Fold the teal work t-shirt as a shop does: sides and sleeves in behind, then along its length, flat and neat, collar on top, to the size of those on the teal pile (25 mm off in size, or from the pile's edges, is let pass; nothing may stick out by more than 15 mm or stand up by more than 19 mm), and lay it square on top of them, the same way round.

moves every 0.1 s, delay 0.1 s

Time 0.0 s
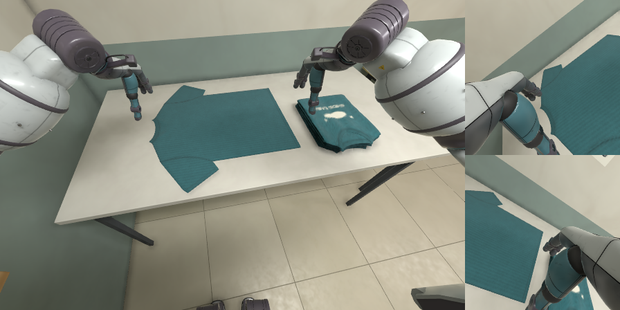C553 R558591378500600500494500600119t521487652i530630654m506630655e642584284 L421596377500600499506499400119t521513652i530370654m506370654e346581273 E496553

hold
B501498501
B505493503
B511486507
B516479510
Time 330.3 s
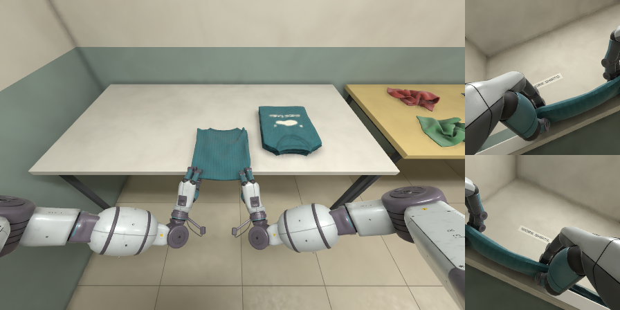C549 R507663360481527594500404528006t523546652i530571654m506573654e611609293 L460663361523527593499596472009t522457652i530428654m506427653e363601286 E500549

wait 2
Rm500495498 Lt501487496i499508497
hold
R500498501499500500500i500491497 L500498501499500500500m500505498
R500494501497500500500 L500494501498500500500
R500490501496500501500t500512496 L500489501496500500500m500504499
R500486501494500501500m501495499 L500486501494500500500
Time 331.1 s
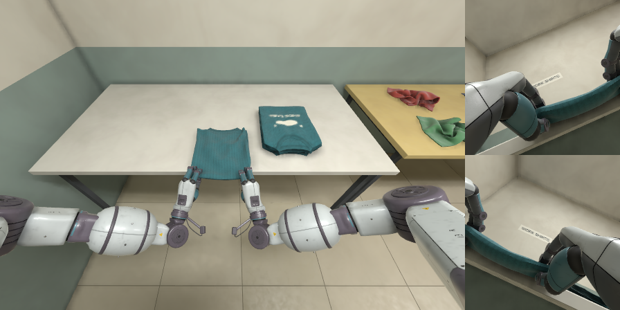C549 R507661361481530594500405530005t523546652i530571654m505572653e613607293 L460662362523529593499595470008t522457652i529428653m506428653e361599286 E500549

R500483502493500500500i499491497 L500484502493500500500i500508498
R501480503492500500500e512482504 L499481502492500500500t501486496e487480499
R500478503491500500500i499490497e513480504 L500478503491500500500
R500476503490500500500m500496498e514480503 L500475503490500500500i500509497m500504499
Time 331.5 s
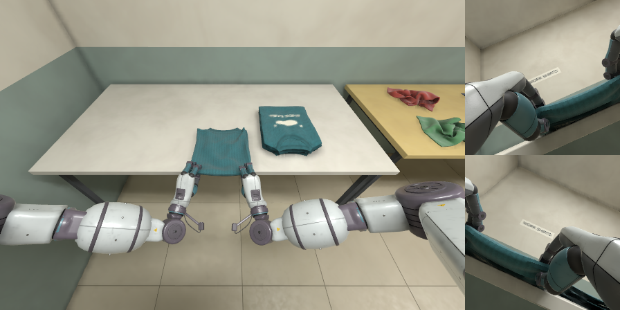C549 R507654361481540590501409541005t523546652i530570654m506571654e619600294 L460655363522540589499591459008t522457652i529429654m506428654e355591285 E500549

R500475503489500500500e514479502 L500474502488500500500t501485496
R500472503488500500500t501513496m500495498e514477502 L500472503488501500500m500505499
R500469504488500500500e514475503 L500469504488501500500i500510497m500505498
R500469504487500500500e513474503 L500469503487500500500t501484495
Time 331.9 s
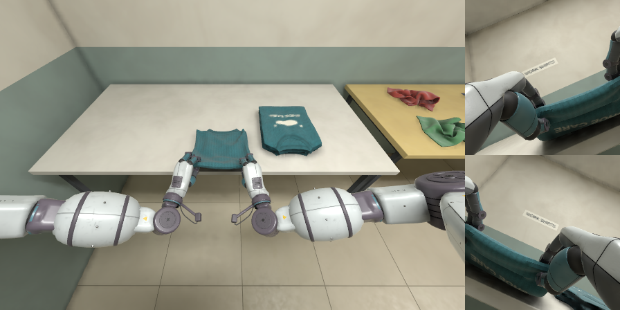C549 R507643363481555582501417556004t523545652i529570654m506570653e625591295 L460644364522555581499583444008t522457653i529429654m506429654e349579283 E500549

R500467504486500500500t501514496i500490497e512471504 L500467504486500500500m501505498
R500465504485500500500e511469505 L500465505485500500500
R500466505485500500500e510468506 L500465504485500500500i500510496
R500465505485500501500t501515495i500489496m500495499e508467506 L499464504485501500500t501483494m500505498
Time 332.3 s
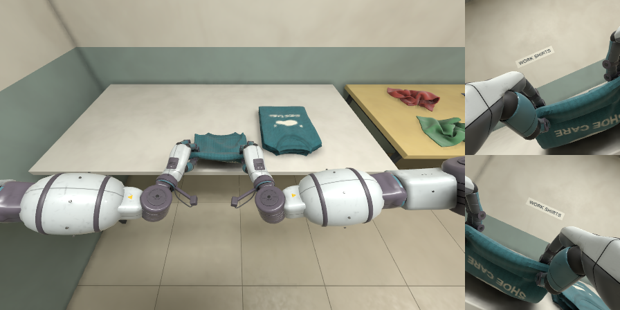C549 R507630364481571568501431572004t523545652i530569654m506570653e629578297 L460630365522571567499569428008t522457653i530429654m506429654e343566282 E500549

R500464505486500500500e507466506 L500464505486501501500
R500465504486500500500e505467506 L500466504486500501500
R500466504487500500500t501516495i499489496e504468506 L500467504487500500500
R501467504488500500500e503468505 L500467504488500500500
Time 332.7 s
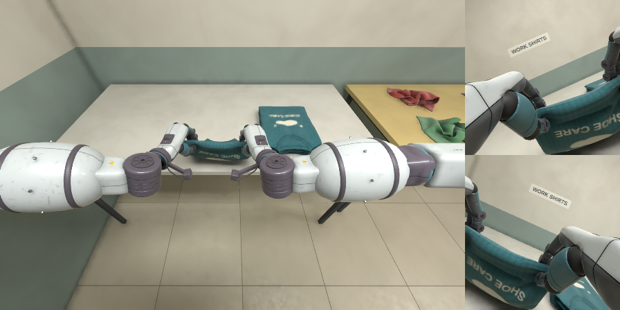C549 R507615365480583552502447585004t523544653i530569654m506569654e632563300 L460615366522583551498553415007t522458653i530430653m506430654e341552282 E500549

R500467504489500500500m501495498e502469504 L500467503489500500500
R500468504489500500500e502471503 L500468503489500500500
R500470504490500500500e500473503 L500470504489500500500
R500472504490500500500e499475503 L500472504490500501500
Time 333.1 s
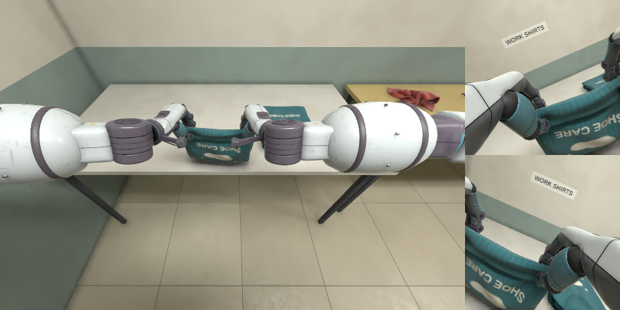C549 R507602366480590537502462593004t523544653i530569654m506569654e633551301 L460602367522590537499538408007t522458653i530430653m506430653e341541282 E500549

R500472504491500500500e499476503 L500473504491500501500
R500474504492500500500e499478502 L499474503492500500500
R500475503493500500500 L500475502493500500500
R500476502494500500500 L500476502494500500500
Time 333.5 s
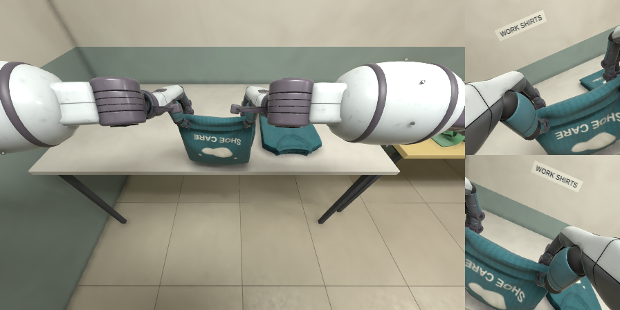C549 R507590367479594526502474597004t523544653i530569654m506568654e632542302 L460590368522594525498526403007t522458653i530430653m506430653e342532283 E500549

R500481502494500500500 L500481502494500500500
R500481503495500500500 L500481503495500500500
R500483502496500500500 L500484502496500501500
R501485502497500500500e499486500 L500486502496500501500
